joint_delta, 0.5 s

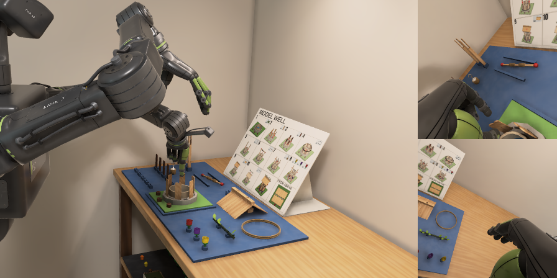R joints 116 15 -72 99 -98 106 -99, 427 9 392, 0 0 -100, 100 0 0, 96, tips 15 -12 123, 21 106 124, 4 106 125, -13 107 122, -28 104 102. L joints 93 56 -104 105 56 -104 128, 476 387 103, 2 7 -100, -17 -98 -8, 11, tips 15 -29 124, 15 -65 125, 7 -44 74, -10 -41 66, -21 -40 59. Torso joints 409. Base. Camera 330 -1023 601, 16 95 -26, 99 -15 4

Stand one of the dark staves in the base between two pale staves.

Rt500500500 L530598502559456574343501t500501500i500499500m500500500r500500500l500500500 B500500500
